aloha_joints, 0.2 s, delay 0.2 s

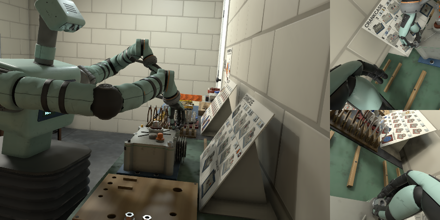R joints 97 13 -62 74 94 -76 35, 496 192 979, 1 -1 -100, 40 91 -1, 11, tips 13 27 104, 18 51 105, 3 51 105. L joints -32 93 71 129 125 -90 54, 365 360 1093, 1 0 -100, -98 19 -1, 66, tips 13 0 105, 20 -79 106, 5 -78 105. Torso joints 202. Camera 741 -872 1241, -26 95 -18, 96 28 6
[-0.554, 1.628, 1.242, 2.255, 2.183, -1.569, 0.936, 0.82, 0.013, 0.000, 0.105, 0.020, -0.079, 0.106, 0.005, -0.078, 0.105, 1.696, 0.225, -1.079, 1.289, 1.647, -1.321, 0.614, 0.14, 0.013, 0.027, 0.104, 0.018, 0.051, 0.105, 0.003, 0.051, 0.105, 0.202]

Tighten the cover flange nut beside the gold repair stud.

[-0.554, 1.627, 1.241, 2.253, 2.182, -1.568, 0.934, 0.82, 0.013, 0.000, 0.105, 0.020, -0.079, 0.106, 0.006, -0.079, 0.105, 1.899, 0.130, -1.300, 1.290, 1.544, -1.671, 1.858, 0.00, 0.013, 0.039, 0.101, 0.017, 0.045, 0.103, 0.004, 0.045, 0.103, 0.202]
